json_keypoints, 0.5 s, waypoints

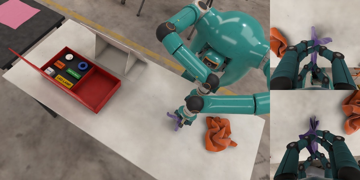R 397 87 153, 10 3 -99, -15 99 1, 0, tips 0 -8 145, 12 9 145, -12 6 147. L 486 97 150, -10 0 -99, 15 -99 -1, 0, tips 0 6 142, 12 -8 145, -12 -8 145. Base. Camera 917 101 1041, -37 -30 -88, -71 71 6
{"right": {"points": [385.5, 83.8, 272.7, 398.5, 77.3, 153.2, 395.4, 97.1, 153.5], "thumb": [0.0, -8.2, 144.9], "index": [11.5, 8.7, 144.5], "middle": [-11.5, 5.7, 147.3]}, "left": {"points": [498.8, 97.2, 269.0, 487.9, 87.2, 149.5, 484.9, 106.9, 149.8], "thumb": [0.0, 6.0, 141.7], "index": [11.5, -8.0, 144.5], "middle": [-11.5, -7.7, 144.8]}, "base": [0.0, 0.0, 0.000]}

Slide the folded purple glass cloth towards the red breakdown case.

{"right": {"points": [378.0, 161.2, 305.7, 389.8, 153.4, 186.1, 389.0, 173.4, 186.4], "thumb": [0.0, 19.6, 127.6], "index": [11.5, -9.1, 135.9], "middle": [-11.5, -19.1, 133.2]}, "left": {"points": [495.0, 163.4, 304.7, 483.1, 155.1, 185.2, 482.5, 175.1, 185.5], "thumb": [0.0, -13.5, 130.1], "index": [11.5, 7.7, 136.1], "middle": [-11.5, 10.2, 135.8]}, "base": [-0.5, 0.0, 0.000]}
